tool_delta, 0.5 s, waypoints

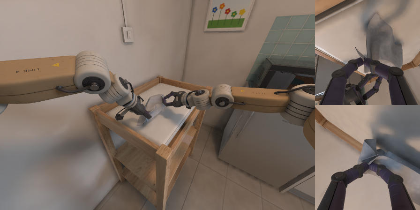R 45 310 538, -59 39 71, -48 54 -69, 0, tips 0 -4 145, 0 8 147. L -50 314 401, 32 79 52, -62 -24 74, 0, tips 0 0 142, 0 -11 148. Head -10 33. Camera 1305, 0 55 84, 100 0 0

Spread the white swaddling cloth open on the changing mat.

R553528452494518502500t500529480i500459468 L502424517505508489501t500478486i500545466
